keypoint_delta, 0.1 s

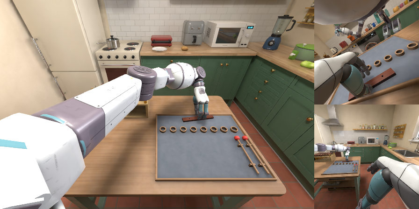R 585 218 -250, -47 83 30, 33 -15 93, 119, tips 21 -13 152, 30 130 154, 6 130 155. L 257 526 575, 5 97 -26, -16 26 95, 32, tips 21 -32 153, 34 -84 155, 9 -84 155. Base. Head 40 38. Camera 1371, 0 61 79, 100 0 0

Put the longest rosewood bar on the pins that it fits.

R500500500t500500500i500500500m500500500 L501506497499501504501499496t500500500i500500500m500500500 B500500500
